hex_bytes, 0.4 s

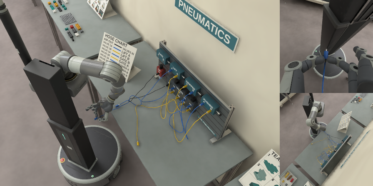R -349 1493 1030, -59 74 -33, -59 -12 80, 6, tips 0 -17 159, 30 93 177, 0 12 161, -30 93 177. Base. Camera 1515, -2 76 64, 100 2 0

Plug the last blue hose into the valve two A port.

8B57F98A08097F5808FFF80080C7FF80080F7F58007F37F480080C7F8800800800
